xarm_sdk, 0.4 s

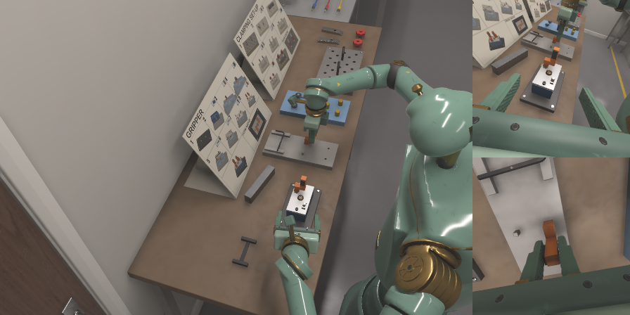R 425 -336 65, 1 0 -100, -1 -100 0, 21. L 378 67 163, 17 -91 -38, -98 -18 0, 90. Base. Camera 244 732 1219, 27 -59 -76, -94 -33 -7
right.set_servo_cartesian([425.4, -335.8, 64.9, -179.9, -0.5, -0.4])
right.set_gripper_position(164)
left.set_servo_cartesian([377.8, 67.2, 163.3, -179.4, -67.7, -80.1])
left.set_gripper_position(694)
base.move(0.0, 0.0, 0.0)

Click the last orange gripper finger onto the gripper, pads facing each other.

right.set_servo_cartesian([424.9, -335.4, 75.5, -179.9, -0.5, 0.1])
right.set_gripper_position(0)
left.set_servo_cartesian([377.7, 67.1, 163.3, -179.4, -67.7, -80.1])
